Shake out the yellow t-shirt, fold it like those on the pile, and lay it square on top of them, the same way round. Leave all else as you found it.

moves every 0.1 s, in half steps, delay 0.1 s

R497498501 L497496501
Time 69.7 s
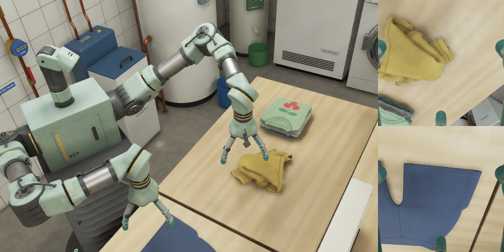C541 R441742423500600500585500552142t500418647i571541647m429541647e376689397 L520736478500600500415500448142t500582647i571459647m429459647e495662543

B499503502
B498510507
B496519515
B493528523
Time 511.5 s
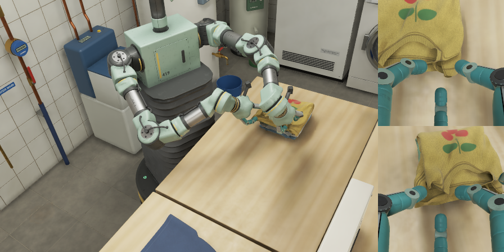C541 R540745543565562544536526410043t500471647i525515647m474514647e438735507 L567744525536579549593468484042t500529646i525485647m475485646e544686566

R491474505 L498464510481500503500
R494474504 L499464513481502503500
R495474502 L499468513481502503500
R496472500 L503470514484502502500
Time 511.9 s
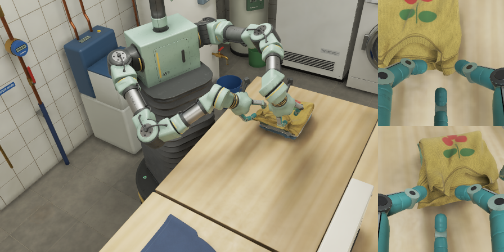C541 R540741543564562544536526411043t500471647i525515647m474514647e438732506 L567738526535585539594468486042t500529646i525485647m475485646e551679573

R497470501 L505474519486502503500
R497472503 L509472525488502504500
R497472503 L514472534490502504500
R498474506497500501500 L520470541490502504500
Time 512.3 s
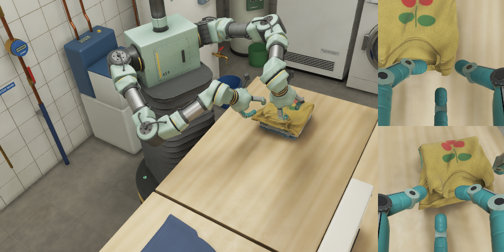C541 R539737543564562544536526411043t500471647i525515647m474514647e438729505 L569734529534588532594469488042t500529646i525485647m475485646e556676579

R500474506495500502500 L525470549490502504500
R501474507490498503500 L529472555490502503500
R505474509490498503500 L531474562490502503500
R506474511490500503500 L532476565490504504500
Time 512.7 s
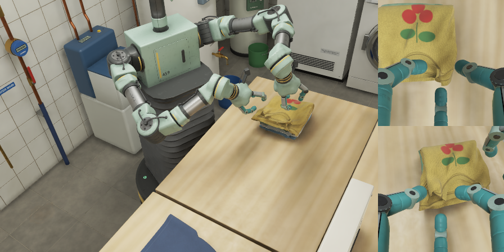C541 R540733544563565542536523410043t500471647i525515647m474514647e440725504 L574730538532591526595470488042t500529646i525485647m475485646e564672590

R508476512490500503500 L534474570488504504500
R508476512490500503500 L535476573490502504500
R511478511490500503500 L534478575490502503500
R513478512490500503500 L535480573490502503500
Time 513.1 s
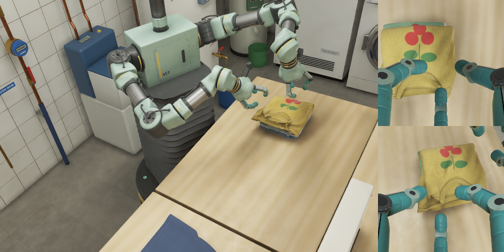C541 R542729546562568538536519409043t500471647i525514647m474514647e443718505 L580726550530593519595471489042t500529646i525485647m475485646e573670606

R512480513490500503500 L534482570490502503500
R511480515490498503500 L531484562490502504500
R506486511 L520488541
hold
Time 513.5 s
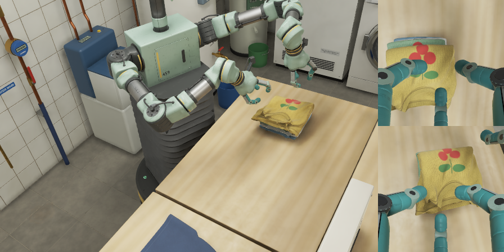C541 R544726548561572535536514408043t500471647i525514647m474514647e447713506 L587724562529595512596473489042t500529646i525485647m475485646e579672623

L498496504
hold
hold
R503494508497500503500t500496500i504502500m497502500 L507494520496502500500t500504500i504498500m496498500
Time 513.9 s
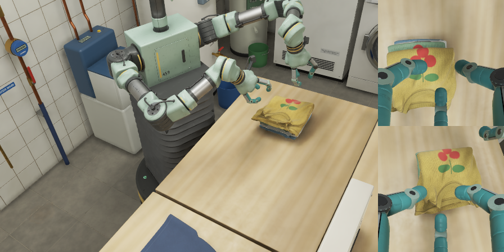C541 R544726548561572534537513408043t500471647i525514647m474514647e448712506 L587723563528595512596473489042t500529646i525485647m475485646e580672626

R511490515494500504500t500487500i511506500m489507500 L519490538493502501500t500513500i511494500m489494500
R517486518493498506500t500480500i518510500m482510500 L525488549488502502500t500520500i518490500m482490500
R518486518495498507500t500476500i521512500m479512500 L523490550490500503500t500525500i522487500m478487500
R520484515495498507500 L518492546490500503500t500522500i520488500m480488500
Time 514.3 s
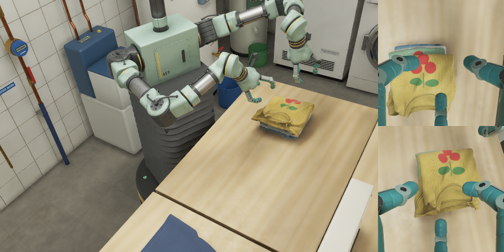C541 R547725550558574533537512408073t500455647i538522647m462522647e451708508 L591722569527596507596473489073t500545647i538478647m462478647e582674633

R521486513495498507500 L517492544490500503500
R523488512495496507500 L516492541490500503500
R527490513497496507500e545486533 L518492542490500503500
R530490512497498507500i501501500m499501500e546486536 L516494539490500503500
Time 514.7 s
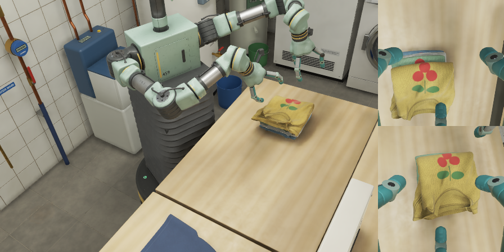C541 R552723553554578532538511408099t500442647i550528647m450528647e458702513 L595721577526597500596475491110t500563647i554469647m446469647e583679646

R530490512497498507500e542482534 L516494539492500503500
R530490512495498507500 L515494536492500503500e504522538
R528490511496498505500 L514492534493502501500
R528496511496498505500 L512498533493502501500
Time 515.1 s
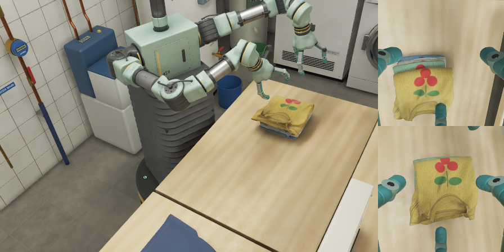C541 R558722555549582531539511409100t500442647i550529647m450529647e465699519 L598721584524597495597476492110t500563647i554469647m446468647e584683654

R528490511496498505500 L511494531493500501500
R526490511496498505500 L508494527493500501500
R520490508496498505500 L507494525493500501500
R517492507 L504494521
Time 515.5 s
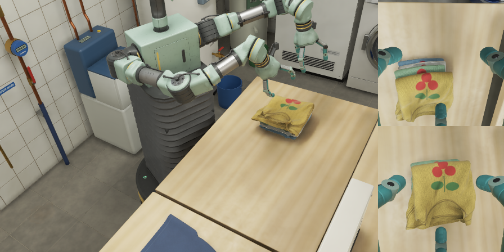C541 R563721556546584529540510409100t500442647i550529647m450529647e471695525 L601721588523597490597477493110t500563647i554469647m446468647e583687660

R514494508498500504500 L501494518496500500500
R509496506499500502500 L499496513
hold
hold
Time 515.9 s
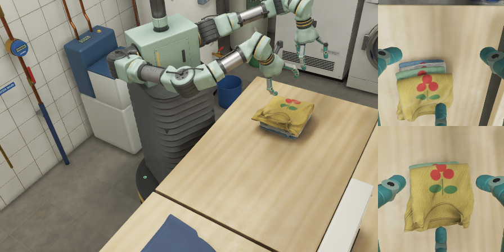C541 R565720557544585529540510409100t500442647i550529647m450529647e473694528 L601720591522597488597477493110t500563647i554469647m446468647e583688663

hold
hold
hold
R496496500 L496496498
hold
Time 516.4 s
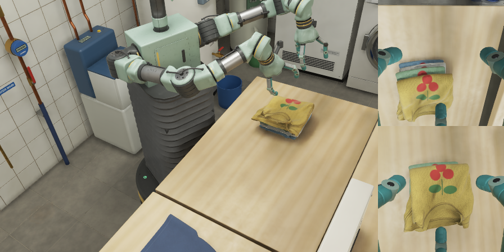C541 R565720557545585529540510409100t500442647i550529647m450529647e474694529 L601721591522597488597477493110t500563647i554469647m446468647e583688663

hold
hold
hold
R490498498497496497500t500509500i493496500m507496500 L490500498500502500500t500490500i493504500m507504500
R483498495497490492500t500513500i490494500m510494500 L484502496498504499500t500486500i490506500m510506500
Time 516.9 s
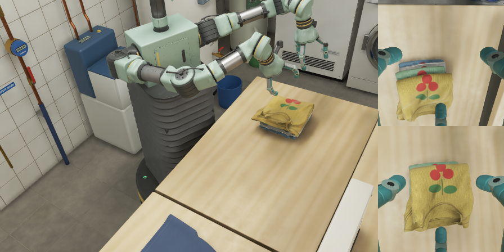C541 R565720557545585529540510409099t500442647i550529647m450529647e473694528 L601721590522597488597477493110t500563647i554469647m446468647e583688663

R478498491496486490500i490494500m510494500 L480504492i490506500m510506500
R474498489494484489500i490494500m510494500 L476504490497506501500i490506500m510506500
R472500489493482486500t500510500i490494500m510494500 L475504488497506501500t500498500i490506500m510506500
R472502489493480486500t500511500i489494500m511494500 L473506487496508498500t500497500i490506500m510506500
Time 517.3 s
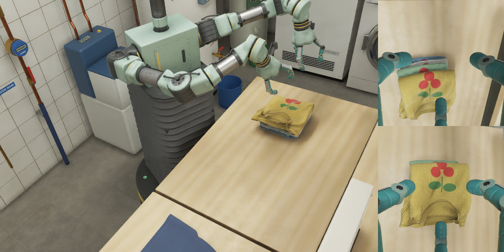C541 R562720555547583530548504413072t500455647i538522647m462522647e470696524 L598722589522597487597477490082t500550647i542476647m458476647e583688662

R470502488492478484500t500512500i489494500m511494500 L472506484496506498500t500492500i490506500m510506500
R469504487492476484500t500502499i497498499m503498499 L470508483496508498500t500488500i489506500m511506500
R467506486490474483500t500507498i491495497m509495497 L468510483496508500500t500488500i490506500m510506500
R467508486490474483500t500501500i498499500m502499500 L464512481496510498500t500488500i495503500m505503500
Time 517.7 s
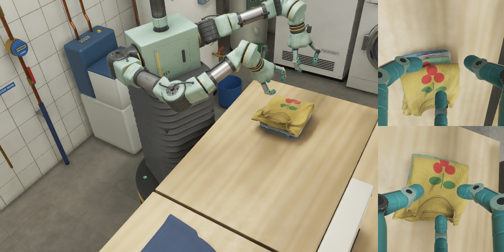C541 R557721553551580533560494420050t500466646i528516646m472516646e465702519 L593724586522596484596476487056t500540647i530483647m471483647e583689662

R466510488490472481500t500506499i493496498m507496498 L464512481496510498500t500498499i498501499m502501499
R466512488490472481500t500501501i500500501m499500501 L463510479496510498500t500495499i492504498m507504498
R467514486491470479500t500502500i497498500m503498500 L463512479496510500500t500496500i498501500m502501500
R469516487489470478500t500506498i492495497m508495497 L461514480496510500500t500496500i496502499m503502499
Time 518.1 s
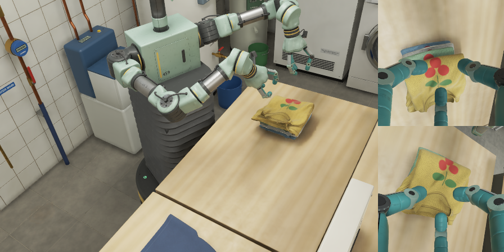C541 R552724551554576537571482432039t500470646i523513646m477513646e459709514 L588726582521596480595475481041t500532646i523487646m477487646e584689660

R469516485489470478500t500501500i499500500m501500500 L461516480496510498500t500492498i491505497m509505497
R467518485488470478500t500499501i504503501m496503501 L461516480496510498500t500499500i502499500m498499500
R467518485488470478500 L461514480494510498500m496498502
R467520486488468478500 L461512480494512500500m494497502
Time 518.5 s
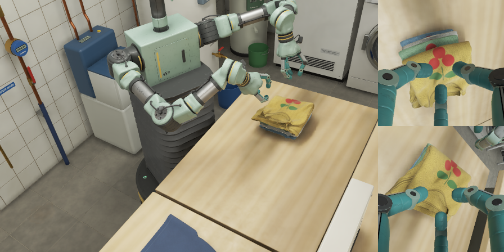C541 R547727548557571542579467448037t500472646i522513646m478513646e454718511 L581730578521595477593474476032t500526646i520488645m480488645e584690658

R468520489489468478500i502501501m498501501 L461512480494512500500
R469522492489468478500e480554502 L459514479496512500500
R471524492486470477500e479556504 L459516479496510498500
R472526495485474474500e478556506 L459514479496510498500
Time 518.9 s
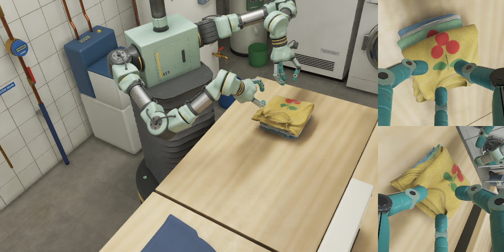C541 R541731546557566549582453467042t500471646i525515647m475515647e448727510 L574733574519594472591473470040t500528646i524486646m476486646e585691656

R473528493485476474500e475560509 L459512479496510498500
R473528493485476472500e474558511 L459512479496510500500
R475532492485476474500e475558514 L458512481494510500500
R478534491485478474500 L461512480494510500500
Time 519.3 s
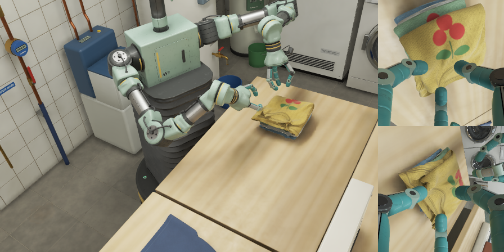C541 R536737545560560552575435488042t500471647i525515647m475515647e442740511 L566736569518593468589471465040t500528646i524486646m476486646e586691650

R480534492486480475500 L464512481496510498500
R481534492486480475500 L468512483496510498500
R483536493488480478500 L468512483496510498500
R484536496487480479500 L467512485496508498500
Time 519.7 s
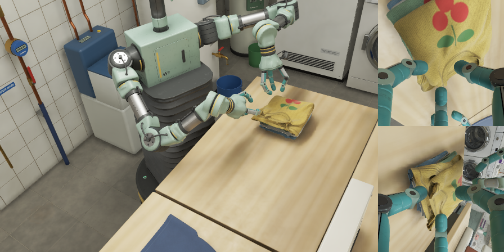C541 R534744543563555555565424503042t500471647i525515647m475515647e438750514 L561739565516592465586469460040t500528646i524486646m476486646e586692646

R484534496489482480500 L469508485496508498500
R484532496490484481500 L471506486496508500500
R486530497490484481500 L473506487497508501500
R487528499492486484500 L475506488498506499500
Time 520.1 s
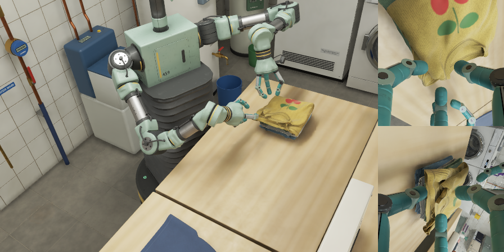C541 R532749542563552558556418513042t500471647i525515647m475515647e436755517 L556740563515591462585468457040t500528646i524486646m476486646e586692643

R487526499491488485500 L477504488498506499500
R487520499492490488500 L480502490498504499500
R491514501 L488500493
R496504500497496497500
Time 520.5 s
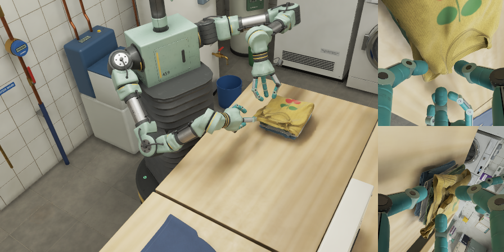C541 R530754542563550560547414522042t500471647i525515647m475515647e433760520 L553742561514591461583468455040t500528646i524486646m476486646e586692639

R497500501
hold
hold
L493502501500500496500
L489508500501500492500
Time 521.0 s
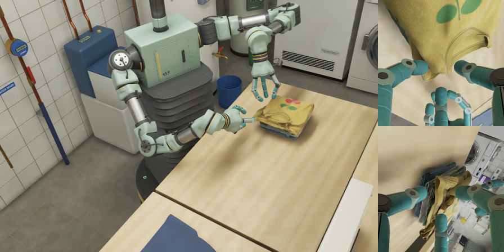C541 R530755542563550560546414523042t500471647i525515647m475515647e433760520 L553742560514591461583468455040t500528646i524486646m476486646e586692639

L485516500503500486500
L486520498504498484500e494488457
L485520500506498481500
L485520500506498481500
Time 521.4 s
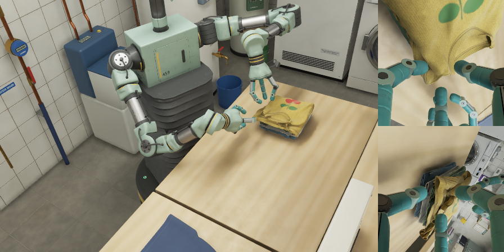C541 R530755542562550560546414523042t500471647i525515647m475515647e433760520 L551745560520590462581463454040t500528646i524486646m476486646e586691634

L485518500506498479500
L488520497506498479500
L489522495506498479500
L491522496505498483500
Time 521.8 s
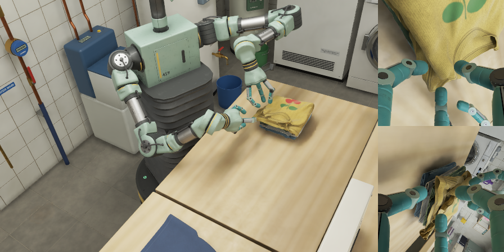C541 R530755542562550560546414523042t500471647i525515647m475515647e433761520 L550749560532588466576455454040t500528646i524486646m476486646e584688624

L493520497504500484500
L496516498503500486500
L496512500504500491500
L497508501
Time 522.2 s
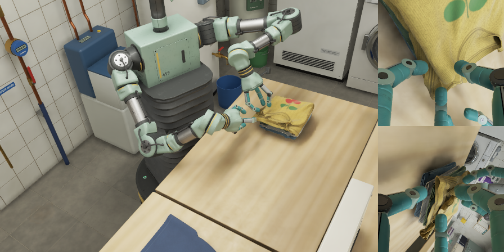C541 R530755542562550560546414523042t500471647i525515647m475515647e433761520 L549753559541586469571448453040t500528646i524486646m476486646e582688615

L501504498502500496500
L506500496501500498500
L507498494
L507496494
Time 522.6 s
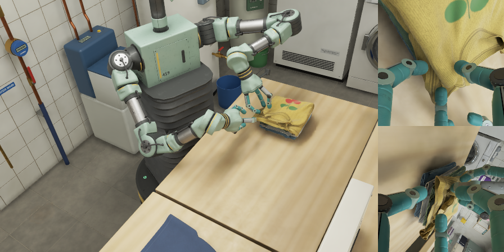C541 R530755542562550560546414523042t500471647i525515647m475515647e433761520 L550754559543585470570447452040t500528646i524486646m476486646e581688613

hold
hold
L497498501
hold
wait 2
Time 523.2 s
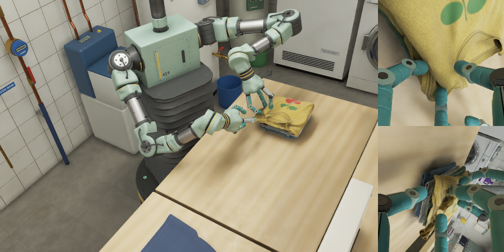C541 R530755542562550560546414523042t500471647i525515647m475515647e433761520 L551754558543585470570447452040t500528646i524486646m476486646e581689614

hold
L497498501t500496500i497502500m504502500
L500500500
Lt500496500m504502500
L502500501t500496500i497502500m504502500
L500500500t500496500i497502500m504502500
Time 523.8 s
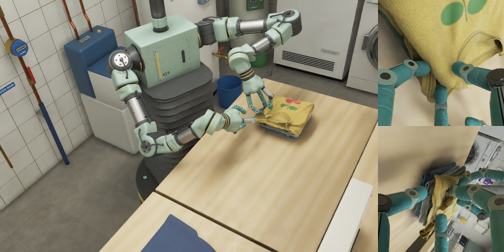C541 R530755542562550560546414523042t500471647i525515647m475515647e433761520 L551755558543585470570447452033t500524646i521488646m479488647e582689615

L498500499t500496500m504502500
L496500498t500496500i497502500m504503500
Lt500496500i497502500m504503500
Lt500496500i497502500m504503500
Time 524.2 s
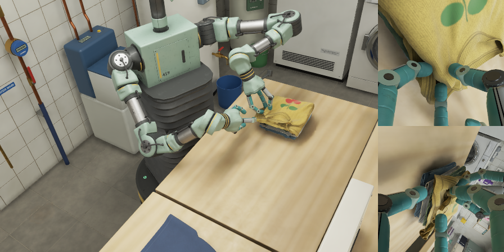C541 R530755542562550560546414523042t500471647i525515647m475515647e433761520 L552755558543585470570447452024t500519646i518489646m483490647e582689615

Lt500496501i497502501m505502500
Lt500496501i497502501m505502500
Lt500495500i496502500m505503500
Lt500494500i495503500m505503500
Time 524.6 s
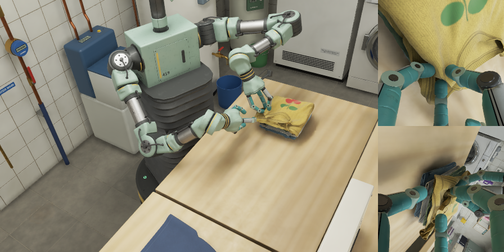C541 R530755542562550560546414523042t500471647i525515647m475515647e433761520 L551755558543585470570447452014t500514647i515492647m488493647e582690615

Lt500494500i495503500m505503500
Lt500494500i495503500m505503500
Lt500493499i494503499m506504499
Lt500492498i494503499m507505498
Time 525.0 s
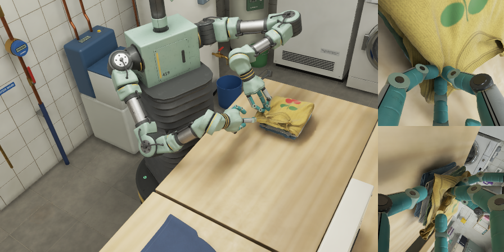C541 R530755542562550560546414523042t500471647i525515647m475515647e433761520 L551755558543585470570447452004t500509648i510494648m492495648e582690615

Lt500496498i493504499m504503498
Li495504499
Lt500490495i492505495m510507494
Lt500486493i487508491m515509491
Lt500482491i483510488m519512487
Rt500502500i498499500m502499500
R497498501499500497500t500503499i496497498m504497498 L497494501499500502500
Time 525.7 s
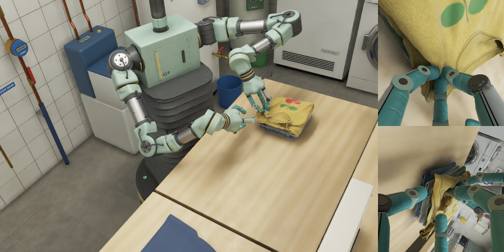C541 R530755542562550560546414523042t500471647i525515647m475515647e433761520 L551755558543585470570447452002t500508648i508494648m494495649e582690615

R499498502497498497500t500501500i498499500m502499500 L497492501497500503500
R498498504496496494500t500503499i496498499m504498499 L499488502496500505500
R500500504494494493500t500500501i501500501m499500501 L498486504495500507500
R500502504492494493500e508506512 L498482504495500507500
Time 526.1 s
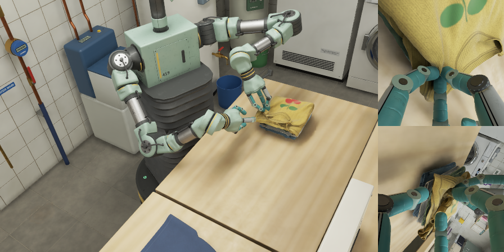C541 R530755542563549560544414525035t500474646i522513646m478513646e433761520 L552754558541585468571448453002t500508648i508494648m494495649e582690616

R500502504492494493500 L498480506493500508500
R500500504492494493500 L498480504493500508500
R500500504490494492500 L498480504492500510500
R500502504490492492500 L498480504492500510500
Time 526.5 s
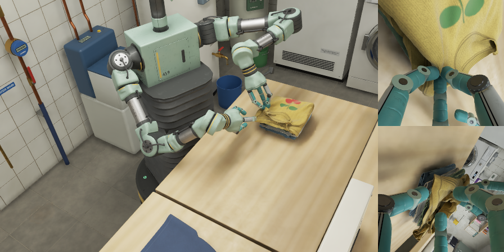C541 R530756543563549560539413531037t500473647i523513647m477513647e434762522 L552751558537586465574450455002t500508648i508494648m494495649e584690621

R500504504489492489500 L498480504492502510500
R500504504489492489500 L500480506492502510500
R502504505489492489500 L500480506492500510500
R502502505491492490500 L500482506492500510500
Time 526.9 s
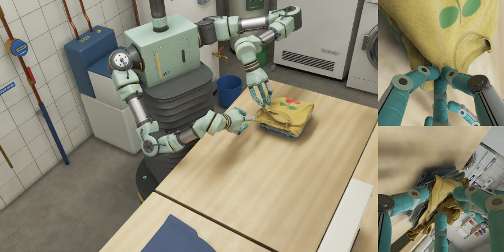C541 R531757544563549560532413538037t500473647i523513647m477513647e435763523 L552748559531586460577452457002t500508648i508494648m494495649e585691628

R500502506491492490500 L500482504492500510500
R500502506490494492500 L500484504493502508500
R500502506490494492500 L502486505493500508500m518512488
R500502504492494493500 L502486505493500508500
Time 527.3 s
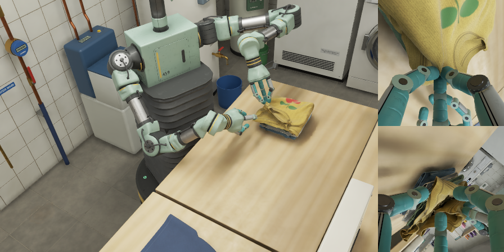C541 R532758545563549560525414544037t500473647i523513647m477513647e436764524 L552746560526586456579455459002t500508648i508494648m494495649e586692634

R498502504492494493500 L502488505493500508500
R498502504494494493500 L500488504493500506500
R498500504494496493500 L498490504496500505500
L498492504497500503500
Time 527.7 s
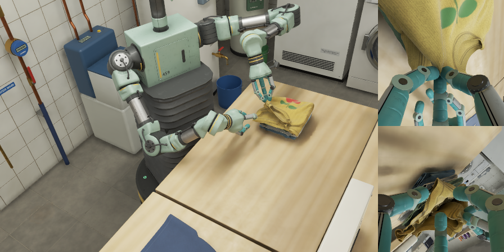C541 R532758545563549561519415549037t500473647i523513647m477513647e436765525 L553744560523585452581457461002t500508648i508494648m494495649e586693640

hold
hold
hold
R500502504498498499500t500496500i504502500m497502500
R502506505497496497500
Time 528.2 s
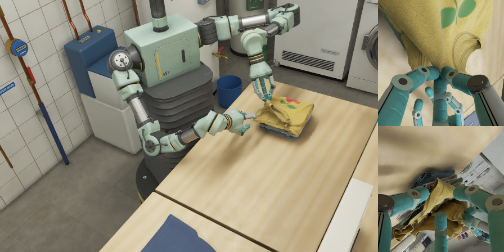C541 R532759545563549560518415550037t500473647i523513647m477513647e436765526 L553744561522585451582457462002t500508648i508494648m494495649e586694642

R503510508495496496500i503502500m497502500
R503510508494496493500
R503510510492494493500
R504508510492494493500e512510518
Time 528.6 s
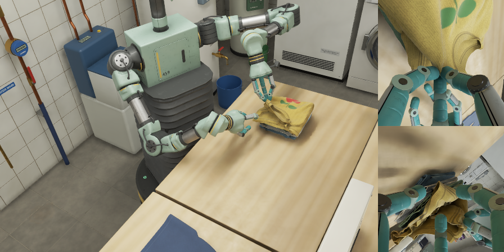C541 R533760546563549560515416553045t500469647i527515647m473515647e437766527 L553744561522585451582457462002t500508648i508494648m494495649e586694642

R504508512490494492500
R505506515490494492500
R507502516
R507500516495496496500
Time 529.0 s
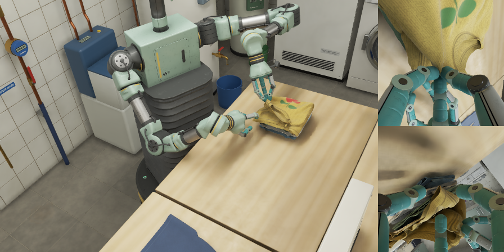C541 R534763549563549560508419558046t500469647i527515647m473515647e439768531 L553744561522585451582457462002t500508648i508494648m494495649e586694641

R508500516
R508500518499498497500
R510500519499498497500
R510498519
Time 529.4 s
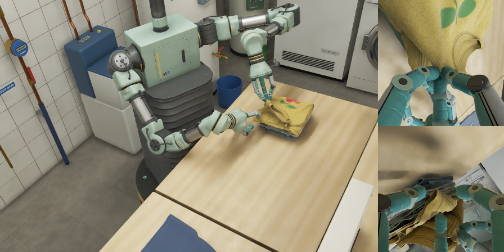C541 R536763551563549560506420559046t500469647i527515647m473515647e440768532 L553744561522585451582457462002t500508648i508494648m494495649e586694641

R508498516
R506498511498500499500
hold
hold
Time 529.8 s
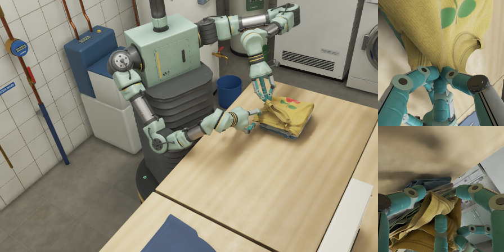C541 R538763554562549561505420560046t500469647i527515647m473515647e442769534 L553744561522585451582457462002t500508648i508494648m494495649e586694641

hold
R499498502502500501500t500505500i496498500m504498500
R499498502504502502500t500506500i495498500m505497500
R500498500505504504500t500506500i495497500
R498496499505504504500t500506500i495497500m505497500
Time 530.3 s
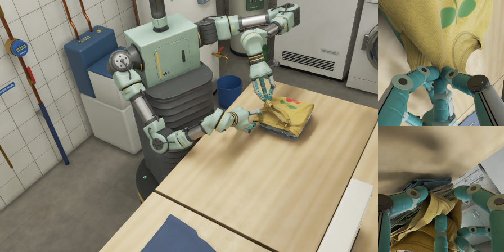C541 R538763554562549561505420560039t500473647i524514647m476514647e442769534 L553744561522585451582457462002t500508648i508494648m494495649e586694641

R498496499505504504500t500506500i495497500m505497500
R498498499505504504500t500506500i495497500m505497500
R498498499t500506500i495497500m505497500
Rt500506500i495497500m505497500
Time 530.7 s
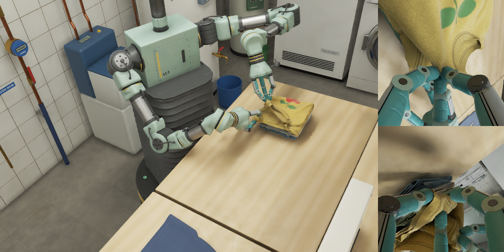C541 R539763554563549561509418557026t500480647i519511647m481511647e442769534 L553744561522585451582457462002t500508648i508494648m494495649e586694641

Rt500506499i495497499m506496499
Rt500506500i495497500m506496499
Rt500505500i495497500m506496499
Rt500505500i496498500m505496500
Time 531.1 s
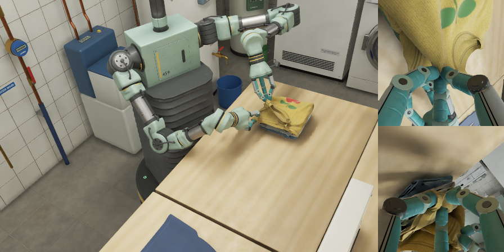C541 R539763554563549560510418556013t500488647i513507647m487509647e442769533 L553744561522585451582457462002t500508648i508494648m494495649e586694641

Rt500506500i495497500m504497500
Rt500506500i495497500m505497500
Rt500506499i495497499m505496499
Rt500504499i493496499m506495499
